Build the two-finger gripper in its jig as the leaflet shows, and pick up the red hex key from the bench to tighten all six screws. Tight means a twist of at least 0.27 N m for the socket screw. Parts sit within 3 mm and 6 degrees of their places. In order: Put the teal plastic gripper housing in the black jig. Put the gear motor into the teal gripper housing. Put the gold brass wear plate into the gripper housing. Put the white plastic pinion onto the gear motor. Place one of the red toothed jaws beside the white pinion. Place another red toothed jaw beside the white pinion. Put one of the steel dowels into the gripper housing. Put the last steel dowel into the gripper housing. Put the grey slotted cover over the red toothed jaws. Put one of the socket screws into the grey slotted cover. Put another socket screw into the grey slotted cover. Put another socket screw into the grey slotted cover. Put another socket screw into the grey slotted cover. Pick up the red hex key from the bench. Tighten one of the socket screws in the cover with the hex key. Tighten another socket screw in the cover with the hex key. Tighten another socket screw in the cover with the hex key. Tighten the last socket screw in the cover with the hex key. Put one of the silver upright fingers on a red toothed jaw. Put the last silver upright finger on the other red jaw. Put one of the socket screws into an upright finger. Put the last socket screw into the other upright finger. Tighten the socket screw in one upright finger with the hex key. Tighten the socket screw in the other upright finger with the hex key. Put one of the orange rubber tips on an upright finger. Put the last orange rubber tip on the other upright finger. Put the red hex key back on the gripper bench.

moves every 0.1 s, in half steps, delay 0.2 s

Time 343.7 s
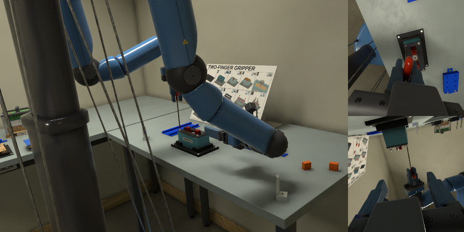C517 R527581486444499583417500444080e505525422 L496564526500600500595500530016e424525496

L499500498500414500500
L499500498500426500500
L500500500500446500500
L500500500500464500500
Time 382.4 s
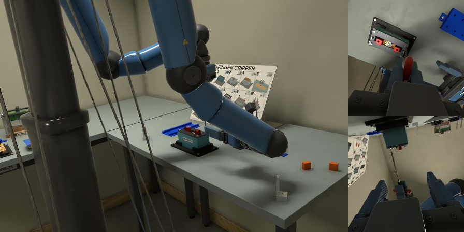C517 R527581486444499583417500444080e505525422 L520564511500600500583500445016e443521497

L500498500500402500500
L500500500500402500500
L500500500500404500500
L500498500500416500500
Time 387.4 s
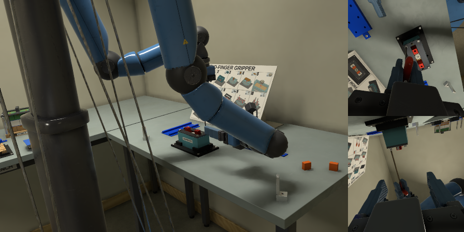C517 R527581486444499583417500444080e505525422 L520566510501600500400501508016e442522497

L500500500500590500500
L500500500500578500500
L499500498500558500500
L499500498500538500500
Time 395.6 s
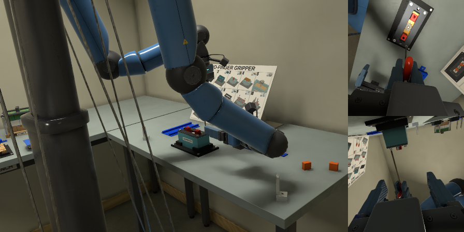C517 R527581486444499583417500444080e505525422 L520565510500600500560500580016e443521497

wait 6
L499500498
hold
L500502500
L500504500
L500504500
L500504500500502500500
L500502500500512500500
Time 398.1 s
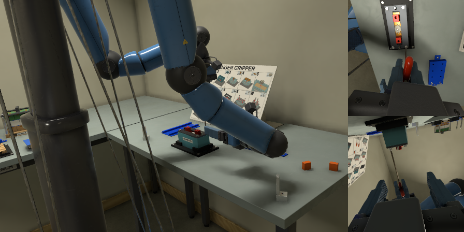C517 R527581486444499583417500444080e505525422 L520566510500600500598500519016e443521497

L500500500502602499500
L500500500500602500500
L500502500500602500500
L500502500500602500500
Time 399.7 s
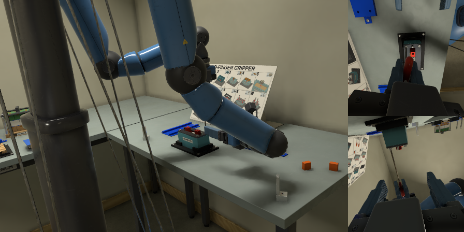C517 R527581486444499583417500444080e505525422 L520566511500600500402500480016e443521497

L502500499500602500500
L499500498502600499500
L499500498499590498500
L500500500499576498500
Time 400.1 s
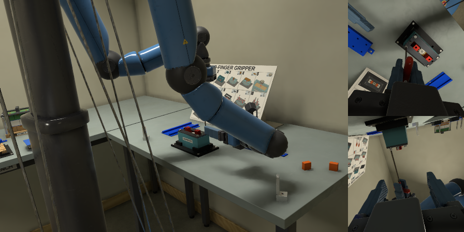C517 R527581486444499583417500444080e505525422 L520566511500600500412500547016e443521497

L500500500500556500500
L500500500500538500500
L500498500500520500500
L500494500
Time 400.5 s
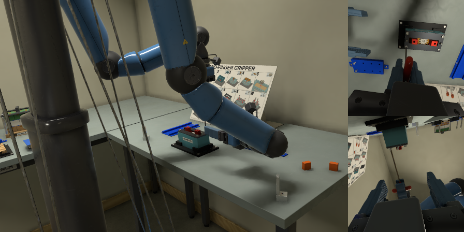C517 R527581486444499583417500444080e505525422 L520566510500600500452500588016e442522497

L500490500
L500490500500498500500
L500494500500486500500
L500498500500470500500
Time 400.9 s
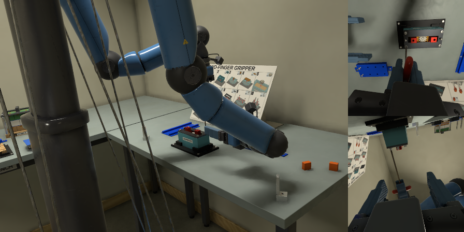C517 R527581486444499583417500444080e505525422 L520565510500600500460500592016e443521497

L500500500500452500500
L500500500500436500500
L500500500500420500500
L499500498500408500500
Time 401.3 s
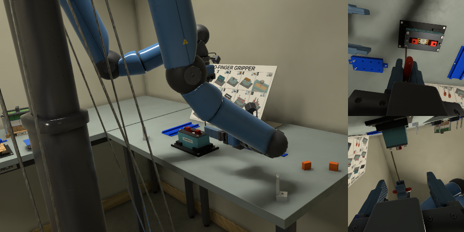C517 R527581486444499583417500444080e505525422 L520564510500600500436500577016e443521497

L499500498500404500500
L500498500500404500500
L500498500500404500500
L500500500500402500500
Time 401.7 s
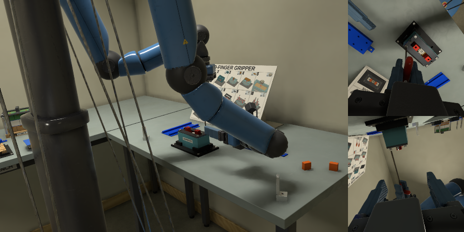C517 R527581486444499583417500444080e505525422 L520564510500600500404500526016e443521497

L500500500498402501500
L500500500498402501500
L500498500500402500500
L500500500500402500500
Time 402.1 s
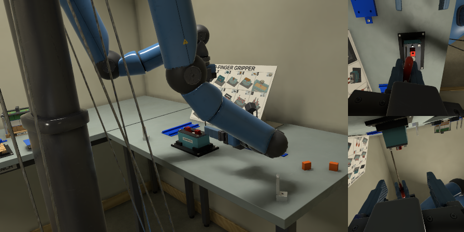C517 R527581486444499583417500444080e505525422 L520564511500600500416500445016e443521497

L499500498500402500500
L499500498500404500500
L500498500500404500500
L500498500500402500500
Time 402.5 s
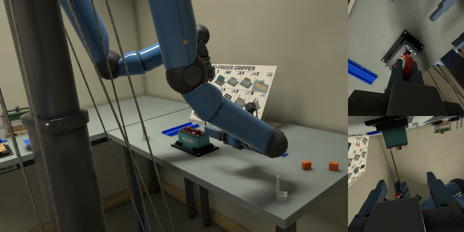C517 R527581486444499583417500444080e505525422 L520564511500600500468500405016e443521497

L500500500500402500500
L500500500500402500500
L500498500499402498500
L500498500499402498500
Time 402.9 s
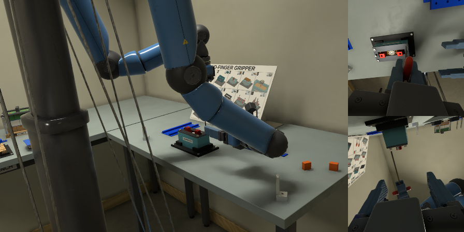C517 R527581486444499583417500444080e505525422 L520564511500600500541500409016e443521497

L500500500498402501500
L500500500498404501500
L500500500500404500500
L500500500500402500500
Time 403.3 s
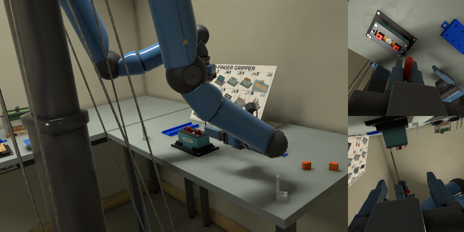C517 R527581486444499583417500444080e505525422 L520564510500600499595500470016e443521497

L499498498500402500500
L499498498500404500500
L500500500500414500500
L500500500500428500500
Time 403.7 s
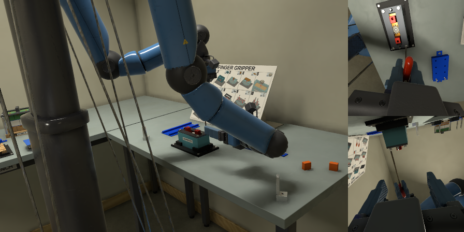C517 R527581486444499583417500444080e505525422 L520564510500600499594500535016e443521497

L500498500500446500500
L500500500500462500500
L500500500500480500500
L500500500
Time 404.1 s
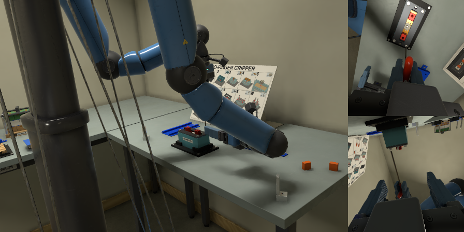C517 R527581486444499583417500444080e505525422 L520564510500600500559500581016e443521497

L500500500
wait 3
L498500501
hold
hold
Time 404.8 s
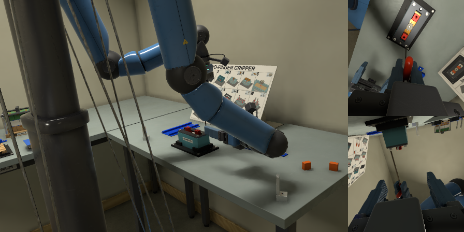C517 R527581486444499583417500444080e505525422 L520565510500600500554500584016e443521497

hold
L499500498
L499502498
L500504500
L500504500
L499504498
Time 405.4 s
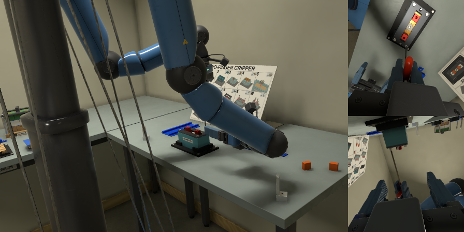C517 R527581486444499583417500444080e505525422 L520565510500600500554500584016e442522497

L500504500500502500500
L500502500500512500500
L500502500500520500500
L500502500500514500500
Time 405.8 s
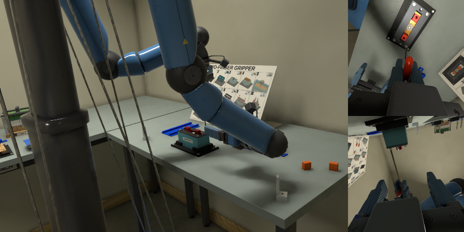C517 R527581486444499583417500444080e505525422 L520566510501600500555500584016e442522497

hold
hold
L500502500500514500500
L500502500500532500500
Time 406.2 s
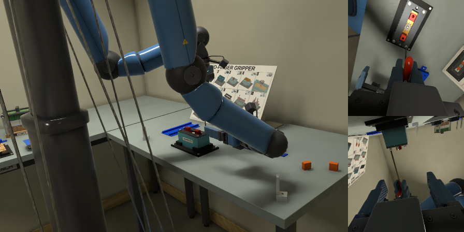C517 R527581486444499583417500444080e505525422 L520566510500600500562500578016e442522497

L500502500500552500500
L498502501500568500500
L498502501500586500500
L499502498500598500500
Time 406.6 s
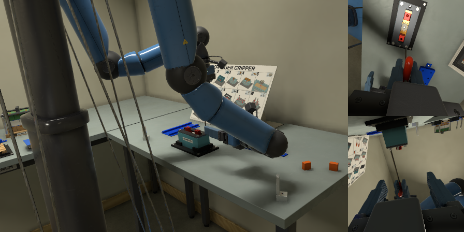C517 R527581486444499583417500444080e505525422 L520566510500600500583500556016e442522497

L499502498500602500500
L500502500500604500500
L500502500500604500500
L500502500500604500500
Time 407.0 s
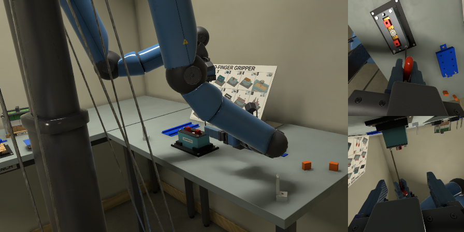C517 R527581486444499583417500444080e505525422 L520566510500600500599500485016e442522497

L500502500500604500500
L500502500500604500500
L500502500500604500500
L500500500500604500500
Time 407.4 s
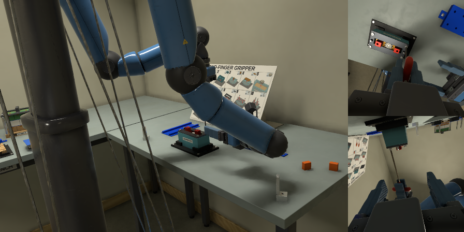C517 R527581486444499583417500444080e505525422 L520566511500600500559500419016e442522497

L500500500500604500500
L500500500500602500500
L500500500500602500500
L499500498500604500500
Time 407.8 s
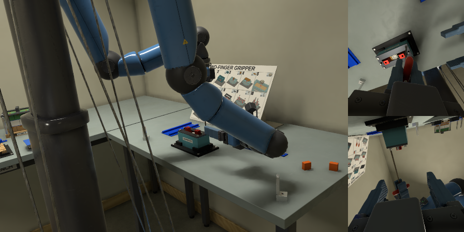C517 R527581486444499583417500444080e505525422 L520566511500600500483500401016e443522497

L499500498500604500500
L500500500500602500500
L500500500500602500500
L499500498499604498500
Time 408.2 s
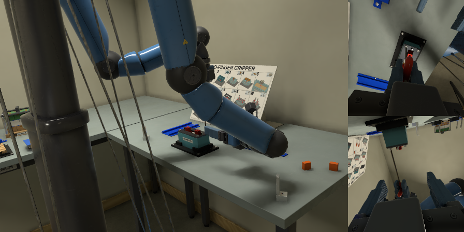C517 R527581486444499583417500444080e505525422 L520566511500600500424500435016e443522497

L499500498499604498500
L500500500500602500500
L500500500500602500500
L500500500500602500500
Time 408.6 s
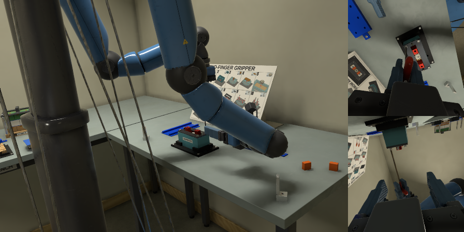C517 R527581486444499583417500444080e505525422 L520566511501600500402501518016e442522497

L500500500500592500500
L500500500500576500500
L500500500500558500500
L500500500500540500500
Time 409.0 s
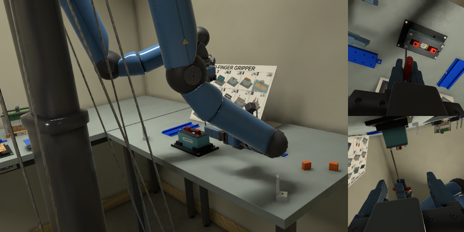C517 R527581486444499583417500444080e505525422 L520566510500600500439500579016e443521497

L497496500500520500500
L497494500
L499492498
L500492500500498500500
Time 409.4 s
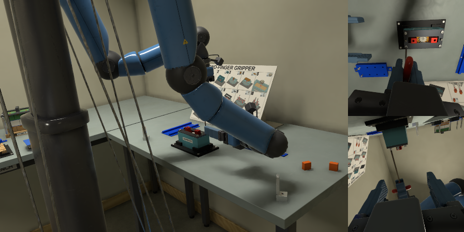C517 R527581486444499583417500444080e505525422 L520566510500600500460500592016e442522497

L500494500500486500500
L500498500500470500500
L500498500500452500500
L500498500500436500500
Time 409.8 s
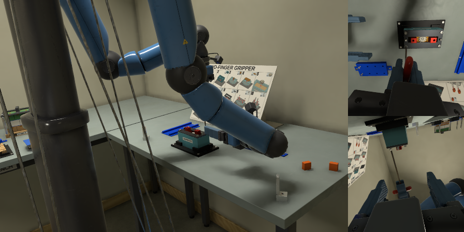C517 R527581486444499583417500444080e505525422 L520565510500600500456501590016e443522497

L500500500500420500500
L500500500500408500500
L500500500500404500500
L500498500500404500500
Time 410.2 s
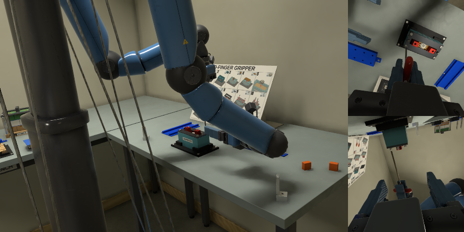C517 R527581486444499583417500444080e505525422 L520565510501600500420501560016e443522497

L499498498498402501500
L500500500498402501500
L500500500500402500500
L500498500500402500500
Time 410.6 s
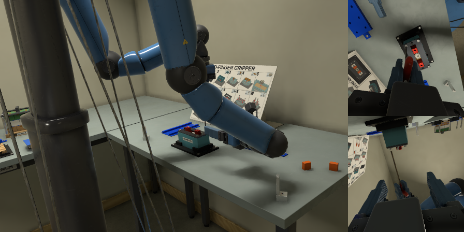C517 R527581486444499583417500444080e505525422 L520564510500600500401500489016e443522497

L500500500500404500500
L500500500500404500500
L499498498500402500500
L499498498498402501500
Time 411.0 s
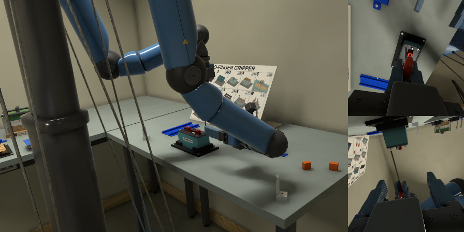C517 R527581486444499583417500444080e505525422 L520565511500600500435500424016e443521497

L500500500498404501500
L501500502500402500500
L500500500500402500500
L500500500500404500500
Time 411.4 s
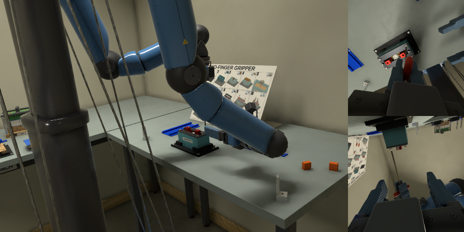C517 R527581486444499583417500444080e505525422 L520564511500600500513500401016e443521497

L500498500500402500500
L500498500500402500500
L499500498500402500500
L499500498500402500500
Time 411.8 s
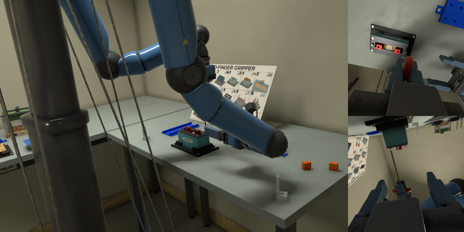C517 R527581486444499583417500444080e505525422 L520564511500600500571500430016e443521497

L500500500500404500500
L500498500500404500500
L500498500499402498500
L500500500499404498500
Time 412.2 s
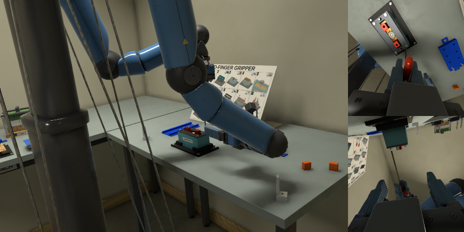C517 R527581486444499583417500444080e505525422 L520565510500600500600500497016e443521497

L500500500500414500500
L500500500500426500500
L500498500500446500500
L500500500500464500500
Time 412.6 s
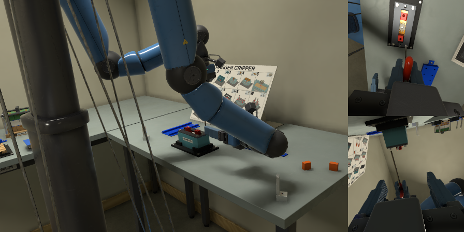C517 R527581486444499583417500444080e505525422 L520565510501600500573500569016e443522497

L500500500500480500500
L499502498
hold
hold
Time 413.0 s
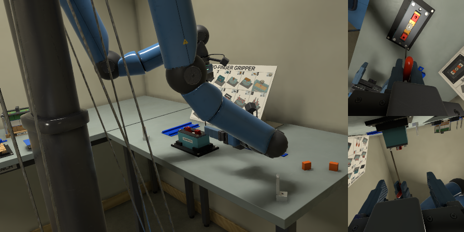C517 R527581486444499583417500444080e505525422 L520565510501600500554500584016e443522497

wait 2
L498500501
L498502501
L500504500
L500506500
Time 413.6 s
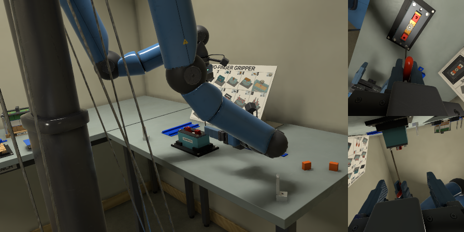C517 R527581486444499583417500444080e505525422 L520565510501600500554500584016e442522497

L500506500500502500500
L500502500500512500500
L500500500500520500500
L500500500500514500500
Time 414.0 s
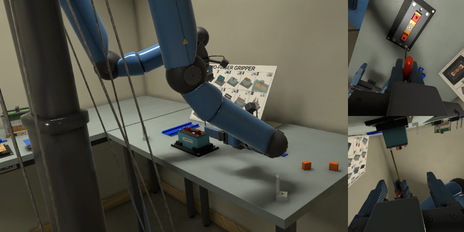C517 R527581486444499583417500444080e505525422 L520566510501600500556500583016e442522497

hold
hold
L500500500500514500500
L500500500500530500500
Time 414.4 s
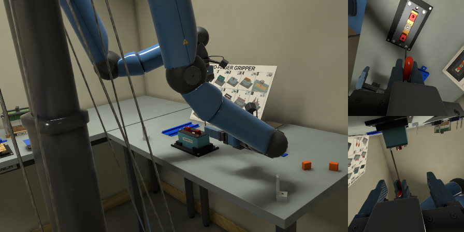C517 R527581486444499583417500444080e505525422 L520566510501600500563500578016e442522497

L500500500500546500500
L500500500500560500500
L500500500500576500500
L500500500500588500500
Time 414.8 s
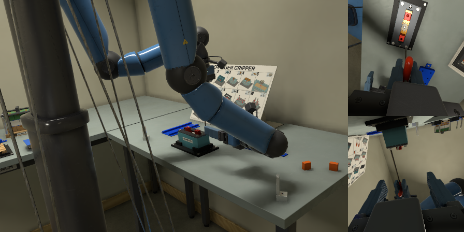C517 R527581486444499583417500444080e505525422 L520566510501600500578500563016e442522497

L500500500500592500500
L499500498500592500500
L499500498500592500500
L500500500500592500500
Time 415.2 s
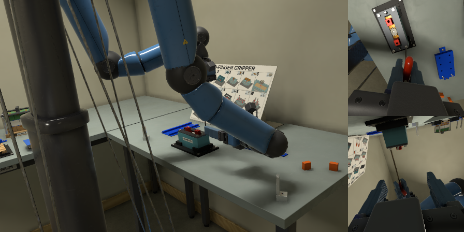C517 R527581486444499583417500444080e505525422 L520566510500600499600500495016e442522497

L500500500500594500500
L500500500500594500500
L500500500500592500500
L500500500500592500500
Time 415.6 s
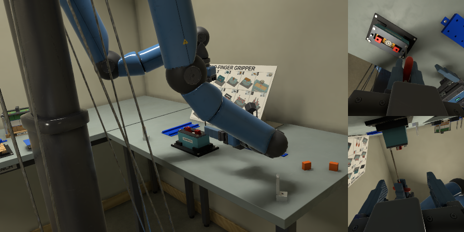C517 R527581486444499583417500444080e505525422 L520566511500600500572500431016e442522497

L500500500500594500500
L500500500500594500500
L499500498500592500500
L499500498500592500500
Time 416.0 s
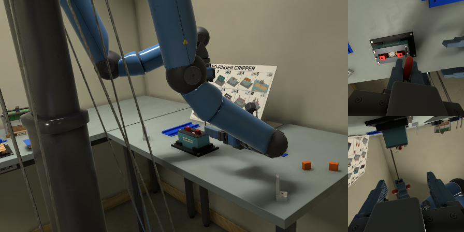C517 R527581486444499583417500444080e505525422 L520566511500600500509500400016e443521497

L498500501500594500500
L498500501500592500500
L500500500500582500500
L500500500500568500500
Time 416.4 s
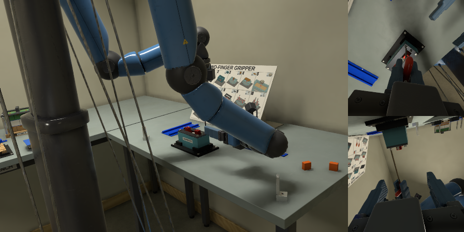C517 R527581486444499583417500444080e505525422 L520566511500600500441500419016e442522497

L499500498500552500500
L499500498500536500500
L499500498500518500500
hold
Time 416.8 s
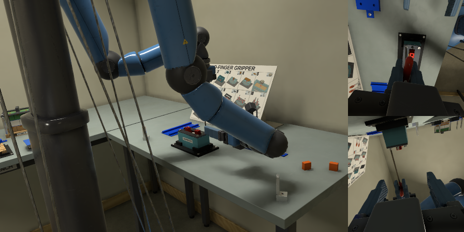C517 R527581486444499583417500444080e505525422 L520566511500600500411500455016e442522497

hold
L500500500500516500500
L500500500500534500500
L500500500500540500500
